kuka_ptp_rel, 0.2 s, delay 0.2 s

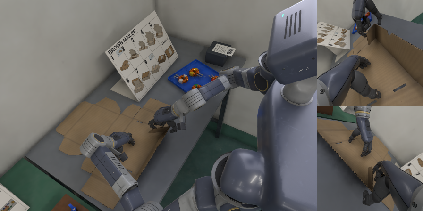R joints 40 49 -92 118 19 -84 54, 422 -47 57, 4 1 -100, 96 27 4, 39, tips 15 9 116, 15 82 115, 6 43 74, -10 40 66, -21 39 60. L joints 27 51 -54 64 75 -85 -71, 532 99 15, 1 -1 -100, 3 100 -1, 89, tips 15 6 124, 21 -98 125, 3 -98 124, -12 -99 122, -28 -99 105. Torso joints 560. Base. Camera 105 477 922, 35 -56 -75, -88 -47 -6

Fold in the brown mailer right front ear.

R: PTP_REL {A1 -1.73, A2 -0.40, A3 0.51, A4 -1.66, A5 -0.88, A6 -0.03, A7 0.98}
R: GRIP(28.1)
R: SET_thumb({thumb_x 0.6, thumb_y 0.1, thumb_z 0.9})
R: SET_index({index_x 0.6, index_y -3.6, index_z -0.3})
L: GRIP(86.9)
